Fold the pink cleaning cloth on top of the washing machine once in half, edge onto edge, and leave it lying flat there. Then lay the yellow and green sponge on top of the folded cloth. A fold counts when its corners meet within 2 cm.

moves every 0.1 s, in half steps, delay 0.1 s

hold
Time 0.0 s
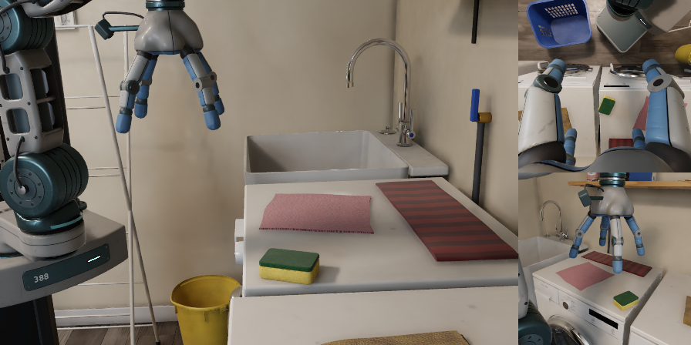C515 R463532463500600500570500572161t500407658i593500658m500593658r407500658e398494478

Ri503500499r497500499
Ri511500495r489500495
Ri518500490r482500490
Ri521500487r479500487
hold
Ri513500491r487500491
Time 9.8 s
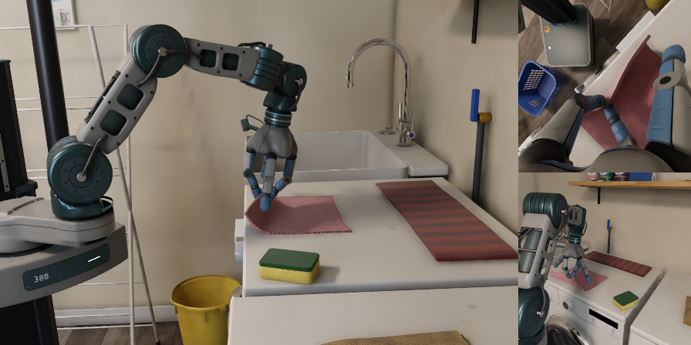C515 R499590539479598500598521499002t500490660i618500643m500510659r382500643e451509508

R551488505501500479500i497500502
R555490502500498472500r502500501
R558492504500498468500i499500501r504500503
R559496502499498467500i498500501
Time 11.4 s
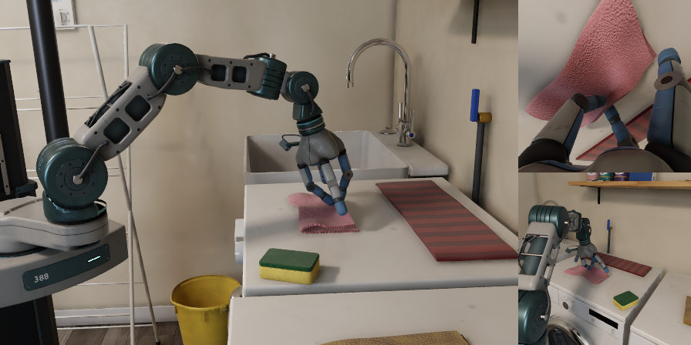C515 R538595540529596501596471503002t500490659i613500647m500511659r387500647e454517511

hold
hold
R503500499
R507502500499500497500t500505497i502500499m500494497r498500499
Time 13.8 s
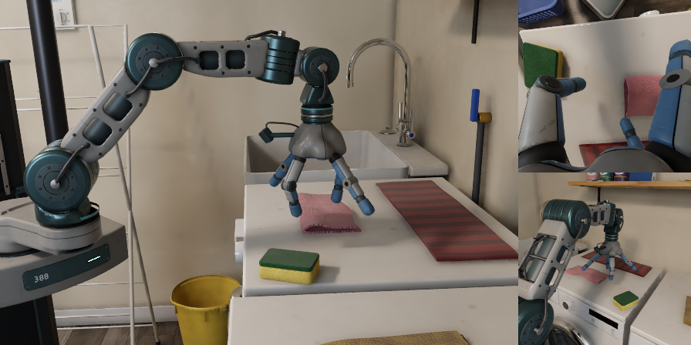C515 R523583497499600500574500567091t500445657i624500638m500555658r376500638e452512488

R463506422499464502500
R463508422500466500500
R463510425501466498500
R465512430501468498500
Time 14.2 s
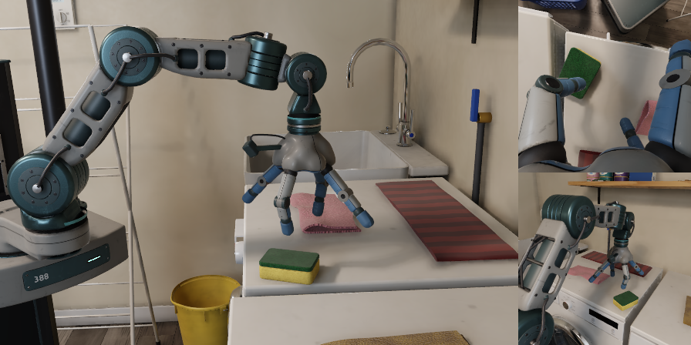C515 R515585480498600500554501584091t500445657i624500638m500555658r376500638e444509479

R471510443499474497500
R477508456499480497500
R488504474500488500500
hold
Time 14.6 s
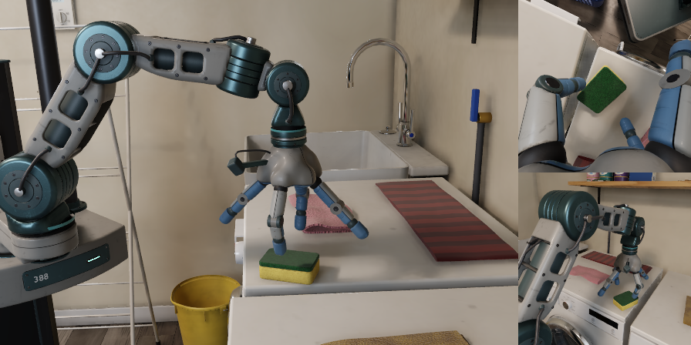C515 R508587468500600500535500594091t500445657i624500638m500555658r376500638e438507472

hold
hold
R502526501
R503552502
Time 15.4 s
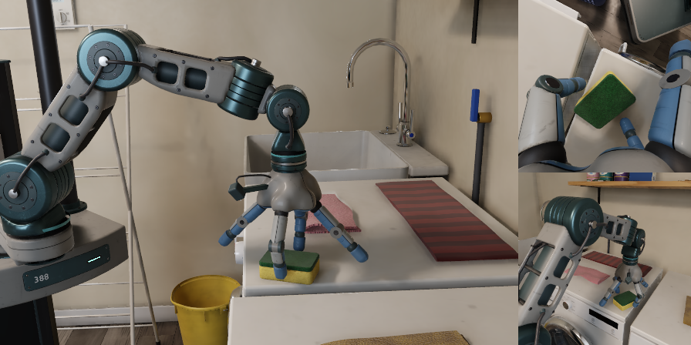C515 R508597467500600500534500594091t500445657i624500638m500555658r376500638e440510471

hold
Rt500506500m500494499
Rt500512500m500488499
Rt500512500m500488500
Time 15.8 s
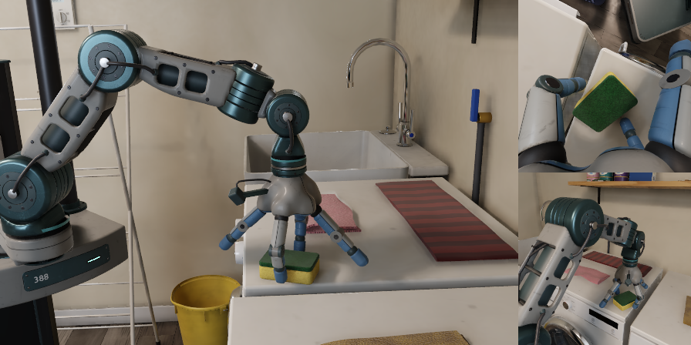C515 R508598467500600500534500594090t500446657i624500638m500554658r376500638e440510470

Rt500512500m500488500
Rt500511500m500489500
Rt500503499i499500501m500496499
Rt500504500i500500501m500496500
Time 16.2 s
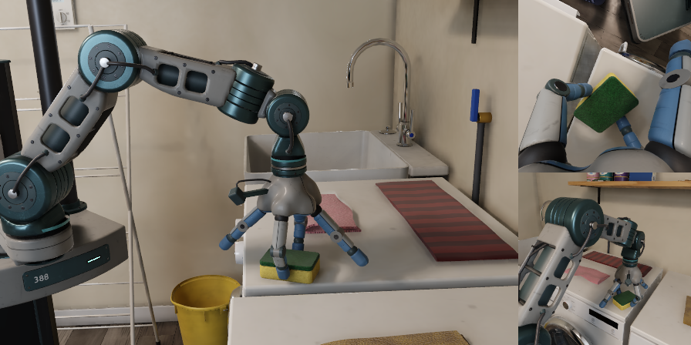C515 R508598467500600500534500594061t500461657i624500638m500541658r376500638e440510470

Rm500496499
Rt500506499i497500503m500491498r502500502
Rt500509497i494500505m500487496r506500505
Rt500509497i493500506m500486496r507500506
Ri493500506r507500506
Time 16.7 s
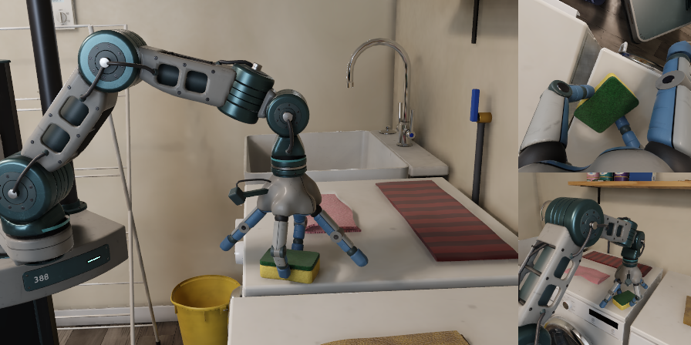C515 R508598467500600500534500594053t500465657i622500640m500536657r378500640e440510470

Ri493500505m500490497r507500505
Rt500506498i493500505m500491497r507500505
Rt500506499i493500505r507500505
R501494503t500505499i493500505m500493498r507500505
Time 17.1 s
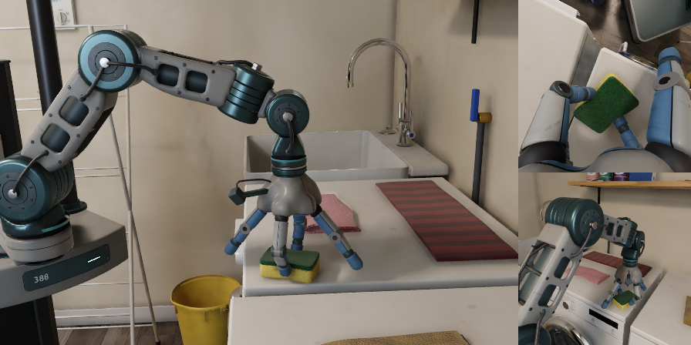C515 R508598467500600500534500594045t500468656i613500647m500531656r386500647e440510470

R504472514i493500505r507500505
R509448531500498500500t500503499i495500503m500495499r506500504
R517444557500494500500t500502500i501500500m500497500r502500501
R526454578500490500500t500501500i505500496m500498500r497500498
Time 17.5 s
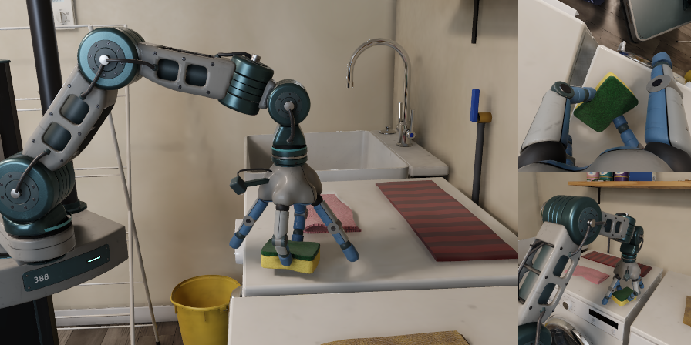C515 R509593470500600500534500594043t500469656i606500652m500531656r394500652e440509472

R529468592500486500500i506500496m500499500r495500496
R529478596500482500500t500501500i508500494r495500496
R530486599500480500500i509500493m500498499r494500496
R530492599500480500500t500501500i508500494m500498499r494500496
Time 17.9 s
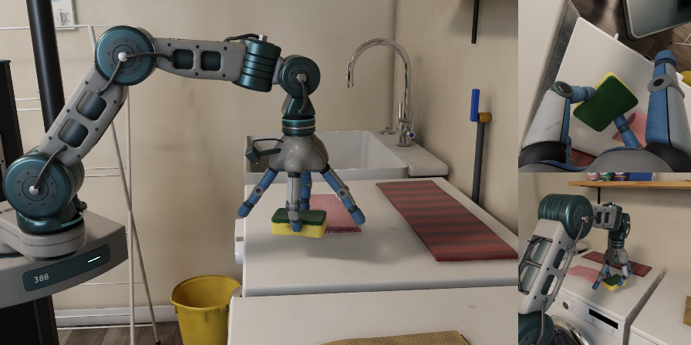C515 R515585488500600500524500597048t500467657i611500649m500534657r391500650e444509481

R530498599500480500500i504500497r493500495
R530500599500482500500t500501500i502500498m500498500r494500496
R530504599500482500500i503500498r495500496
R531510600500480500500r496500497
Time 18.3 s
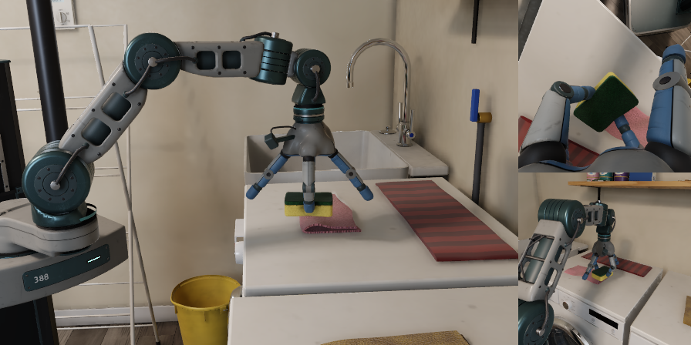C515 R521584509500600500510500599051t500466658i618500643m500536658r384500645e451513493

R531514597501482498500m500496499
R530518594501484498500i501500499r497500497
R526528583501488498500i502500498m500496499
R520538568500492500500
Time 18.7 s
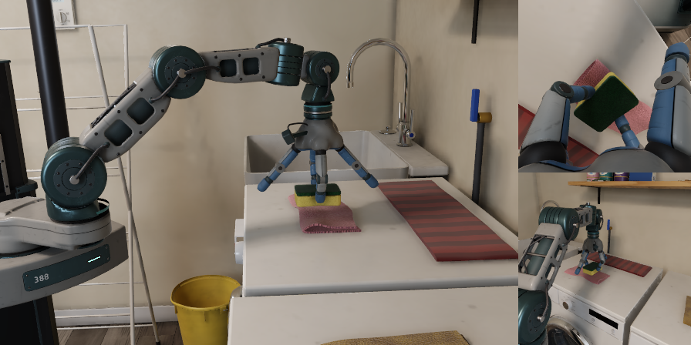C515 R528587530500600500497500600053t500466658i621500641m500537658r380500642e460519507

R514538548
R509532531501498498500r499500499
R504518514
hold
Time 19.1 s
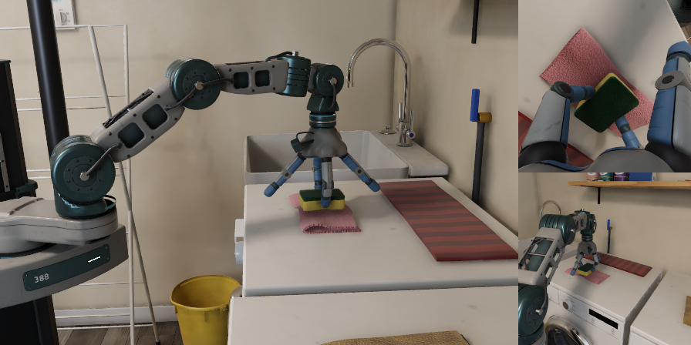C515 R531594542499600500493500600053t500466658i622500640m500537658r378500640e465525515

hold
hold
R500500500
Rt500500499m500498499
Rt500492500i501500499m500505500r499500499
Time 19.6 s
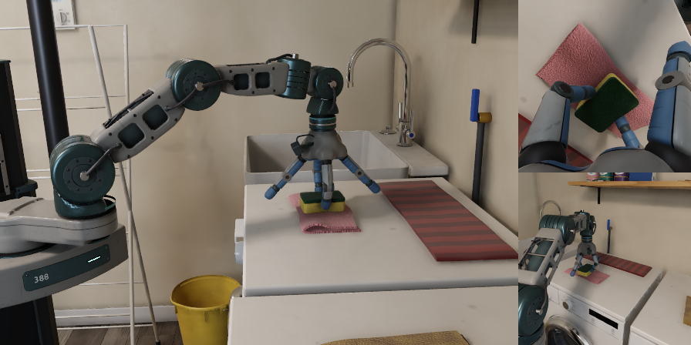C515 R531595542500600500493500600053t500466658i622500640m500537658r378500640e465525515

Rt500485500m500513500
Rt500484500i502500498m500514499r498500498
Ri501500499m500512499r499500499
Rm500506499
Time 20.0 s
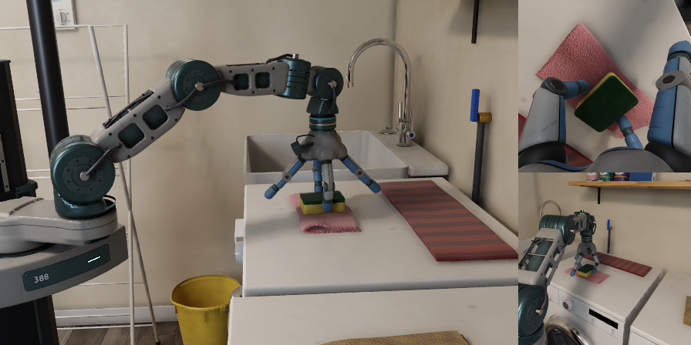C515 R531595542500600500493500600080t500450658i624500639m500549658r376500639e465525515

hold
hold
R500484500
R500458500
R498434499
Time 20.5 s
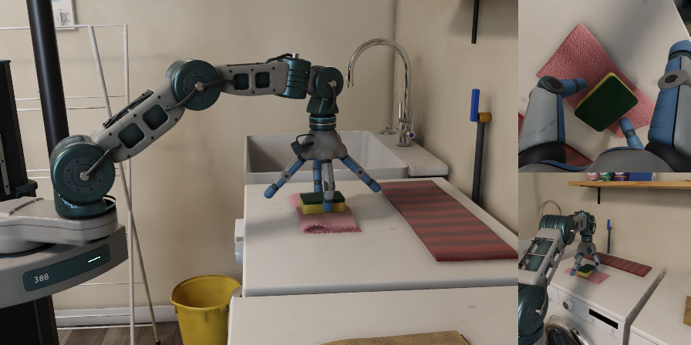C515 R531594542500600500493500600087t500447658i624500638m500553657r376500638e464525515

R494420499
R480416498
R461420495e473474486
R450432491e464472479
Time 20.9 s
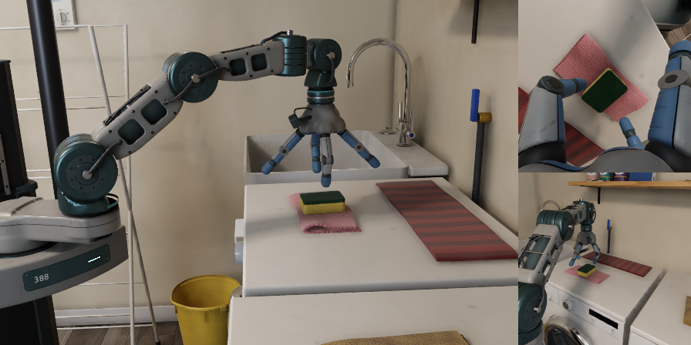C515 R530578542500600500493500600087t500447658i624500638m500553657r376500638e463520515

R447448487e461474475
R457468493
R478486498
R496496500
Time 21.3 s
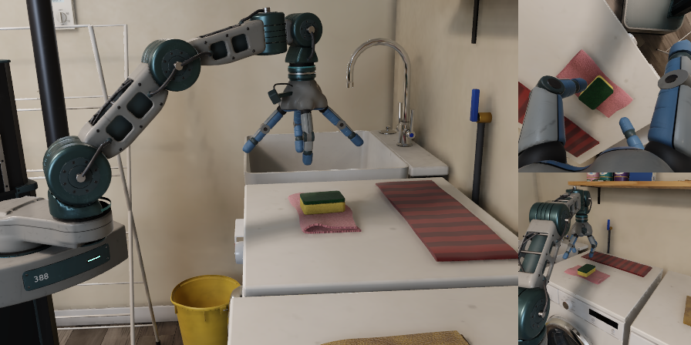C515 R520567540501600500493500600087t500447658i624500638m500553657r376500638e455515511

hold
hold
hold
hold
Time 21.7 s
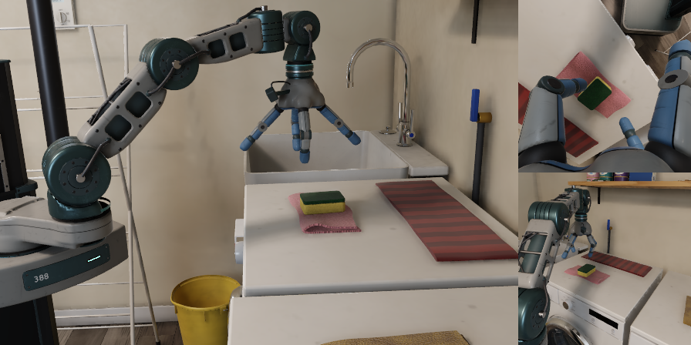C515 R519566540500600500493500600087t500447658i624500638m500553657r376500638e454515511

hold
hold
hold
hold
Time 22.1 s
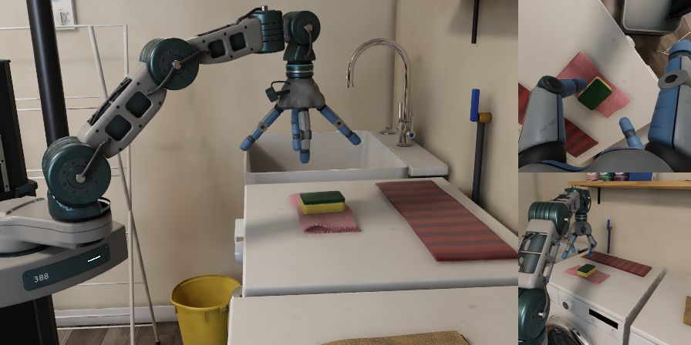C515 R519566540500600500493500600087t500447658i624500638m500553657r376500638e455515511

hold
hold
hold
hold
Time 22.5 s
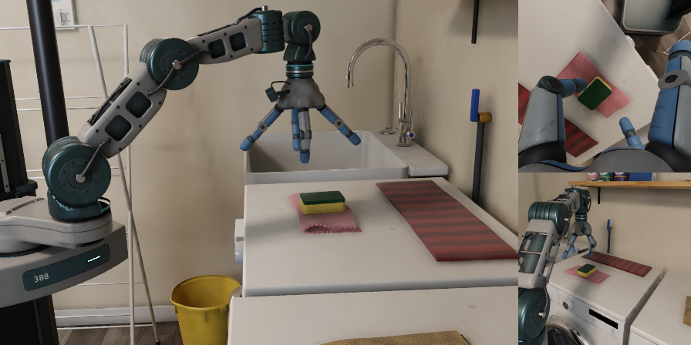C515 R519566540500600500493500600087t500447658i624500638m500553657r376500638e455515511

done
